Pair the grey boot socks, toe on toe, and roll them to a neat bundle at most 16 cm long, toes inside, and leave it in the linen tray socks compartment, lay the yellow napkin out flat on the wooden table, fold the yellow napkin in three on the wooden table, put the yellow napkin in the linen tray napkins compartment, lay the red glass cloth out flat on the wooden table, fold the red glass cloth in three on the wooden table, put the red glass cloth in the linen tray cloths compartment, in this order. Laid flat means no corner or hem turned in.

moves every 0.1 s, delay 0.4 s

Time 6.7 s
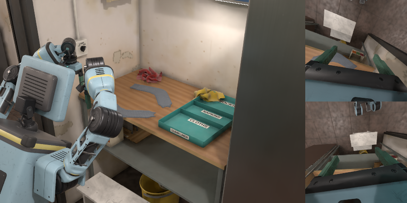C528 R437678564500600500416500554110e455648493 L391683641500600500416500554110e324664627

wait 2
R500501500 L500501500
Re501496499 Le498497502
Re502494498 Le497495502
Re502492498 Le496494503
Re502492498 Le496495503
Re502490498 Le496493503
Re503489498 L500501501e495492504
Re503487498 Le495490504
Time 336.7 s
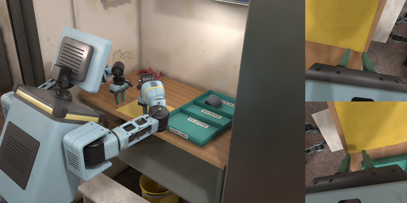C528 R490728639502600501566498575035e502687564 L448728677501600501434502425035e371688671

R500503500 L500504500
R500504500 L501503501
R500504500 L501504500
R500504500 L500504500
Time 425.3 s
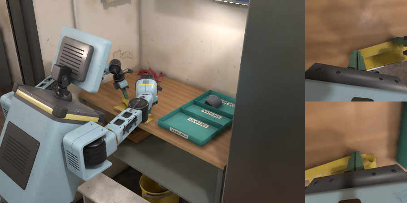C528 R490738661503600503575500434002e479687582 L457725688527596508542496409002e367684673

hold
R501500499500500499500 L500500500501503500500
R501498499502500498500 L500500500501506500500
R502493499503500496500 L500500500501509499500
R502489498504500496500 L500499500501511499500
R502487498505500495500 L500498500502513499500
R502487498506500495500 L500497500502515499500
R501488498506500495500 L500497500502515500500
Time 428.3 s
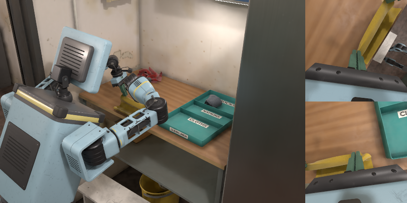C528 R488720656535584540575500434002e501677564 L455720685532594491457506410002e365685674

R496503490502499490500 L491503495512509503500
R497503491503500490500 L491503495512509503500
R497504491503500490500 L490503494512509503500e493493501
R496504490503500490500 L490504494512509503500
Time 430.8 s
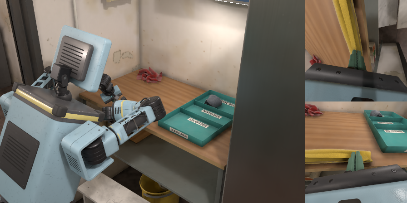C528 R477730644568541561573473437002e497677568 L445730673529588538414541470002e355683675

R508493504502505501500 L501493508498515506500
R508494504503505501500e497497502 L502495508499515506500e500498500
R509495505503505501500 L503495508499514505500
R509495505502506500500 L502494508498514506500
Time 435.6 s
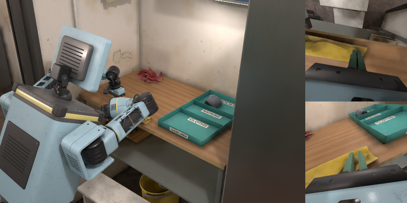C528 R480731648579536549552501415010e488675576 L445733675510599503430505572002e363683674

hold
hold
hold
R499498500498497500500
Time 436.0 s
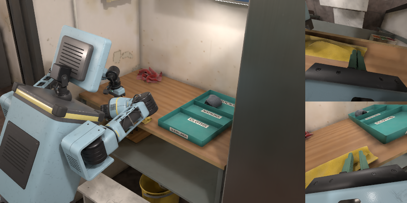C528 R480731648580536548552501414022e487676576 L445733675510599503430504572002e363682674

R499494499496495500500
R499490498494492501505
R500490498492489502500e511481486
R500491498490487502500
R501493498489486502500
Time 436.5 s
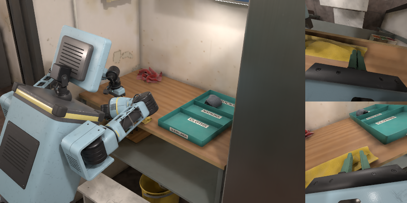C528 R479731648579537550553500415022e488675575 L445733675510599503430505571002e363682674

R501496498489486502500
R502497498490486502503
R502499498490485502500
R503499498489485502500
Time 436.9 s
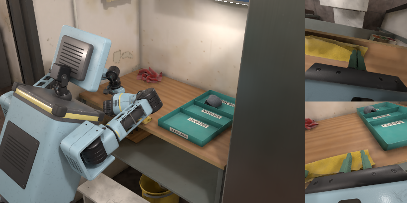C528 R479726647570544556566492425027e492668570 L445733674510599503430505571002e363682674

R504499498489486502500e510488481
R504498498489486502504
R503499498489485502500
R503498498489485502500
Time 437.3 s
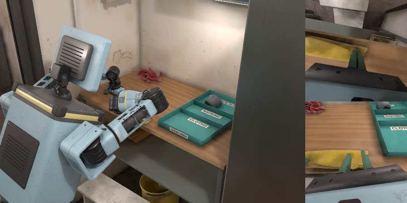C528 R480725646553557563582482446030e499663562 L445733674510599503430505571002e363682674

R504499497489486502500
R503499498489486502504
R503500498489486502500
R503500498489485502500e502495492
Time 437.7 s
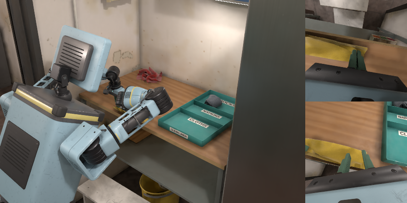C528 R482725645538569562592477469034e503659554 L445733674510599503430505571002e363682674

R503500498489485502500
R503499498490485502503
R502500499490485502500
R502501499489486502500
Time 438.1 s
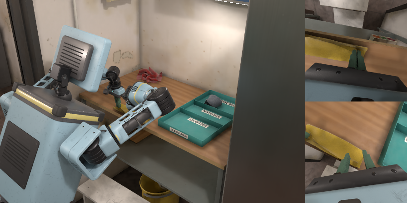C528 R483724644523579556597477493038e505657549 L445733674510599503430505571002e363682674

R502500500489486502500
R502501499489485502504
R502501499489485502500
R502502500489485502500
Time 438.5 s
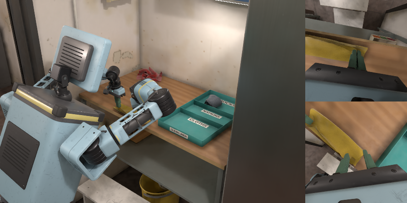C528 R484724644510587548597480515041e506657548 L445733674510599503430505571002e363683674

R502502500489485501500
R501502500489485501503 L500500500
R501502500490486502500
R501502500490486502500
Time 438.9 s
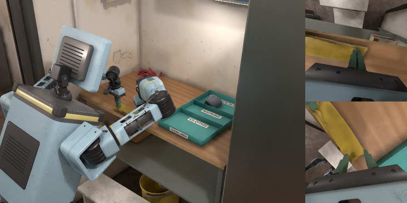C528 R485724643497595532590489542045e506662551 L445733674510599503430504571002e363683674

R502502500490487502500
R501502500491488501500
R500502500493490501500
R500501500495493501505
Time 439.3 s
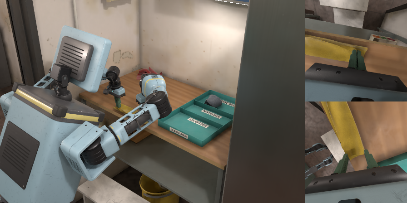C528 R485725643490598517580498559048e503666558 L445733674510599503430504571002e363683674

hold
hold
R500501499500500499497
hold
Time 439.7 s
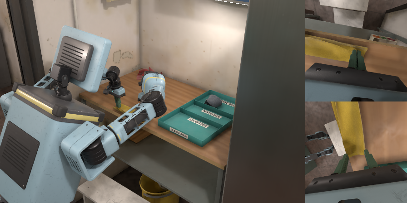C528 R486726643486599500567509573048e497669565 L445733674510599503430504571002e363683674

R500500500500500500500
hold
hold
hold
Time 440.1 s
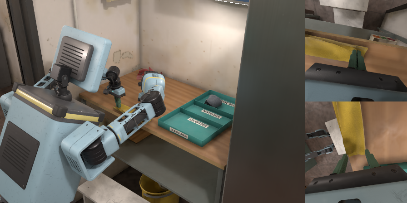C528 R486726643486599499566510574050e496670567 L445733674510599503430505571002e363683674

L499500500
L498500501500500499500
L496500501499500499500
L494500502498500498500
L494500502498500498500
L494501502498500498500
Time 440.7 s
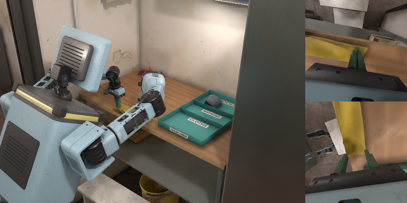C528 R486726643486599499566510574050e496669567 L445733674510599503430505571002e363683674

L494502502498500498500
L494502502498500498500
L496502502498500498500
L497501501
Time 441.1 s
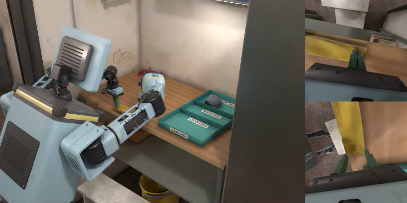C528 R486726643486599499566510574050e496670567 L443733675513599501430508571002e359683675

hold
hold
hold
L500501501500500500514
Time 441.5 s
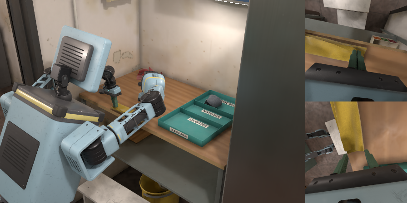C528 R486726643486599499566510574050e496670567 L441734676516599499431512571002e355685675

L499501501500500499508
L498500501
L498499502500500500506
L499500502
L499500501500500500503
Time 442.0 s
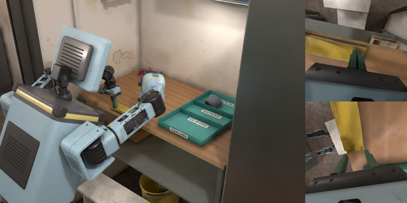C528 R486726643486599499566510574050e496669567 L440734676516599498431513571009e355685675

L499500501
L499500501
hold
hold
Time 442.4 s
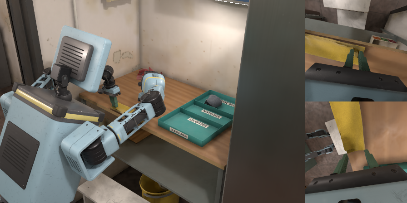C528 R486726643486599499566510574050e496669567 L440734677517599498431513571015e354685675

hold
L499497500500500500503
L498493499500500500507
L499489500
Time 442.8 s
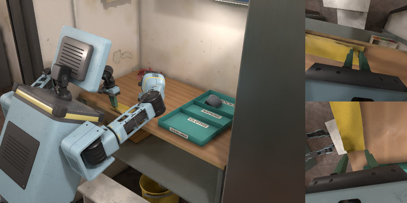C528 R486726643486599499566510574050e496669567 L439734677517599498431513571018e353685676

L499487501500500500504
L501487502
L502487503
L503490503
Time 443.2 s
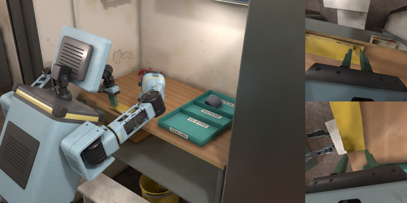C528 R486726643486599499566510574050e496670567 L439732677517599498431513571025e353685676

L503493503
hold
L500499501500500500504
hold
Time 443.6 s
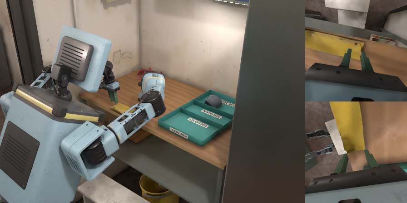C528 R486726643486599499566510574050e496669567 L439726678517599498431513571029e353682675

hold
hold
hold
hold
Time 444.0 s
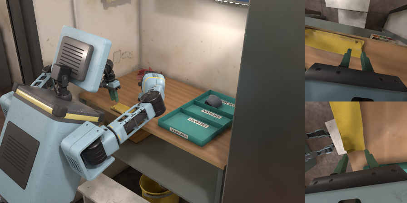C528 R486726643486599499566510574050e496670567 L440725679517599498431513571033e354681675

hold
L500500500500500500503
hold
L500500500500500500494
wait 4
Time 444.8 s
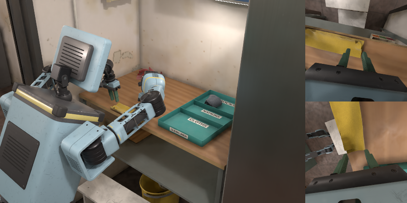C528 R486726643486599499566510574050e496669567 L440725679517599498431513571036e354681675

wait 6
Le501493499
Le500484498
Re500500499 Le499477497
Le499470496
L500498500500500500500e500475496
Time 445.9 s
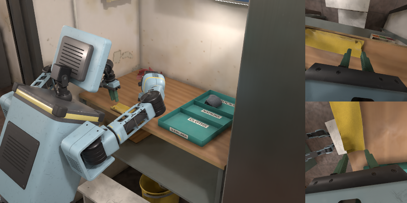C528 R486726643486599499566510574050e496669567 L440725679517599498431513571030e354681675

Le501480496
Le501479495
Le502480494
Le502480493
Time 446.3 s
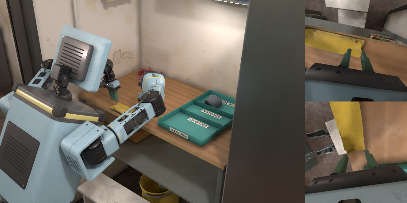C528 R486726643486599499566510574050e496669567 L440725679517599498431513571030e354674674

hold
hold
hold
hold
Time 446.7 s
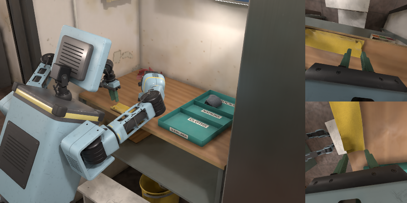C528 R486726643486599499566510574050e496669567 L440725679516599498431513571030e354665672

hold
R500500500500500499503 L500500500500497500505
R499500501501500499509 L501500500499494500513
R498500501502500498500e500493498 L501500501499490499500
R498500501502500498507 L501500501499487499510
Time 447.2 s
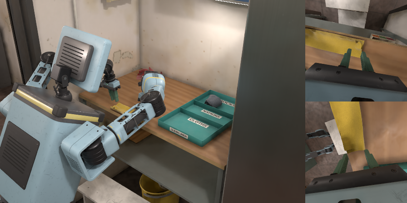C528 R486726643486599499566510574050e496670567 L440725679517599498431513571030e355662671

R497500501502500497500 L502500500499484498500
R497501500502500497506 L502501500498482498509e500495498
R497500500503500497500 L502500501498482499500
R498500500503500497506 L502500500498482499508
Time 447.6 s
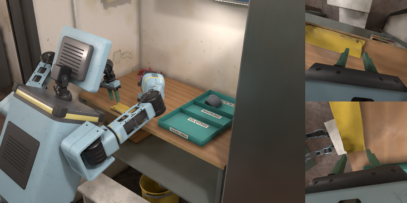C528 R486726643488599500566508574059e496668566 L440725679517599499425514564043e355662671

R498500501502500497500 L501500500498482498500
R497500501502500497505 L501501500499482498507
R497500501503500497500 L501501501499482499500
R498501501503500497505 L502501500498483499507
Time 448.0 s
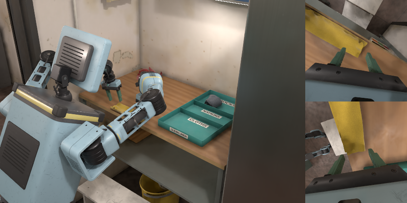C528 R484726644492600504566502575072e497667565 L441725679519598501411517543062e355660670

R498501501502500497500 L502500500498483498500
R498501501502500497504 L501501500498482498505
R498501500502500497500 L500501500498482499500
R498501500503500497503 L501501500499482499504e501502501
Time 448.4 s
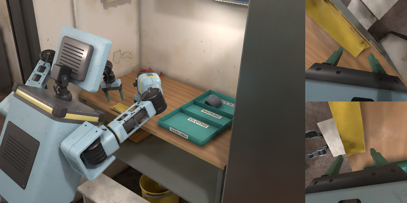C528 R483726644497600508566496575083e497665564 L441725679521598504403520516077e354659670

R498501500503500497500 L501502500499482498500
R499501500502500497500 L501503501498482498504
R499501500502500497500 L500502501498482499500
R499501500503500497504 L501501500498482499500
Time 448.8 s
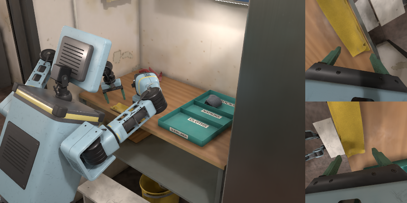C528 R482727644502599511566491574092e497664563 L442726679521597507403522489089e355657669

R500502500503501497500 L501502499499482498500
R500502500502500497500 L501503500499483498503
R499502500502500497500 L500503500498483499500
R499503500502500497500 L500504500498483499500e502505502
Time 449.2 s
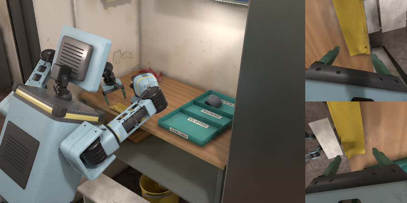C528 R482727644505599514566486574095e498662562 L442727679522597510409524466097e355658669

R500508500502500497500 L500508500499485499500
R500515501 L499515500499489499500
R500522500501500499500 L500521500499494499500
R500524500 L500524500
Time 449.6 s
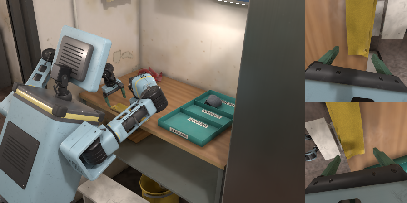C528 R481728644511598519565479573099e498661561 L443728679520597514424524440100e357657669

R500521500 L500521500
R500515500 L500515500
R500507500 L500507500
hold
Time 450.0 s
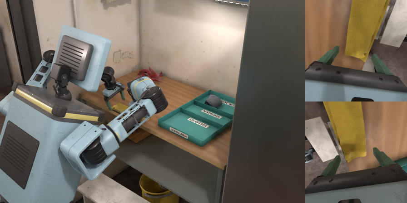C528 R481733644513597521564476573099e498663562 L443732679519597516436524427100e358660670

L500500500
hold
hold
R499500499 L499500499
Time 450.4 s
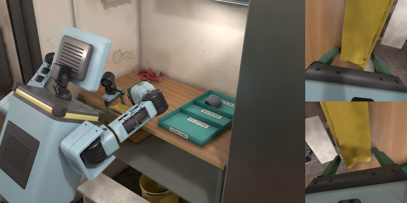C528 R481741644514597521564475572099e499666563 L443740679519597516436524427100e359663671

R498500498 L498500498
R497500496 L497500497
R496500495 L495500495
R495500495 L494500494
R494500494 L494500494
R495500494 L495500494
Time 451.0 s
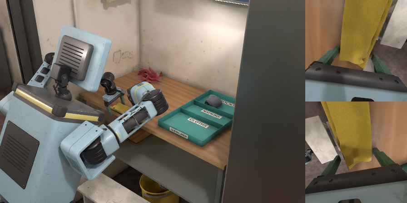C528 R481741644514597521564475572099e499666563 L442741679519597516436524427100e358663671

R495500495 L496500495
R496499496 L497500496
R497499497 L497500497
hold
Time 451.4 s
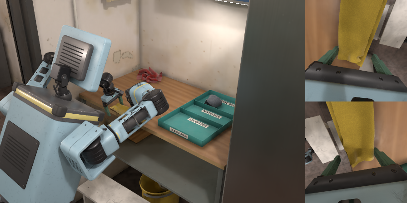C528 R479741642514597521564475572099e499665562 L440741676519597516436525427100e356663671

hold
hold
R501497501 L502496500501500500500
R502493502502500498503 L503492501502500499503
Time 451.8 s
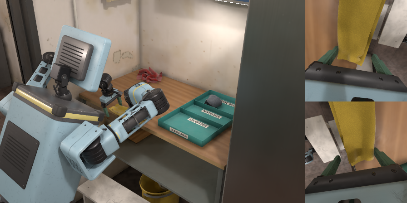C528 R477741640514597521564475572099e500664561 L438741675519597516436525427100e355662671

R502488502505500496500 L502488501504500496500
R500486500507500494491 L500486501507500494491
R499490499509500492500e496483495 L498490500509500492500
R499497498510500491485 L498497498510500491492e486504503
R498501498510500490500 L497502497511500490500
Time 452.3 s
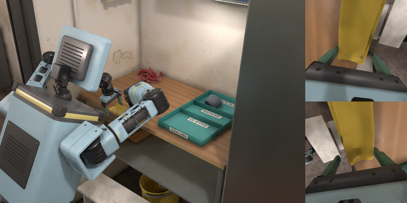C528 R477740640514597522564474572099e499663561 L439739675520597517436525427101e355661671

R497502498510500490493 L497503496511500490494
R497503497511500491500 L496503496511500491500
R498503497511500491493 L497503497511500491493
R498504497510500490500 L498503497511500490500
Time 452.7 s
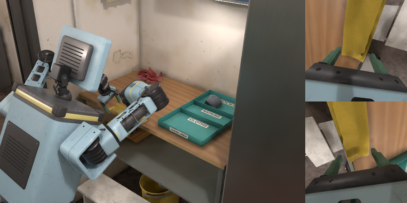C528 R477735640525590534560457568087e498657558 L438735674530591529440542432087e350660671

R498503498510500490494 L499503498510500490494
R498503499510500491500 L499503499510500491500
R498503499509500492497 L499502499509500492496
R499502499507500494500e495503507 L499502499507500494500e501507501
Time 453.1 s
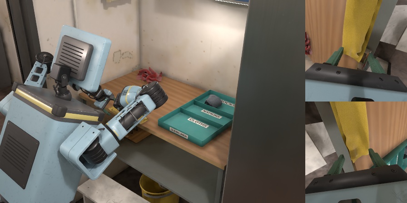C528 R477736639536581547554441560074e497655559 L437736673541581542446559439075e346663672

R500501499505500496500 L499502499505500496500
hold
hold
hold
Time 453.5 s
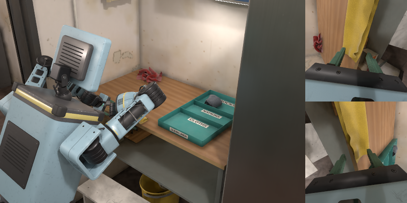C528 R475738638547565559543424549064e495657562 L437737672553565554457576451064e345669674

R500501500500500500496 L500500501500500500496
hold
hold
hold
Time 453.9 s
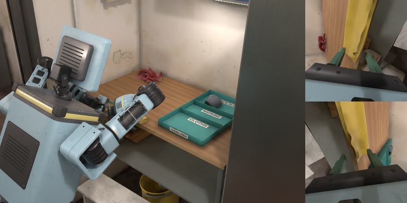C528 R475738638550561562540420545064e494658563 L436738672555561557460579454064e346670674

R500500500500500500492 L500500500500500500492
L501501500
R500500500500500500490 L501501500500500500490
L501501501
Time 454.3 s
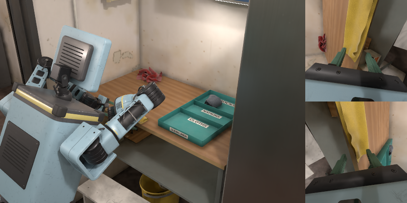C528 R476738638550561562540420545060e494658563 L436738672555561557460579454060e345670674

R500500501500500500490 L500500501500500500490
hold
R500501500 L500500500
R500501500500500500490 L501500500500500500490
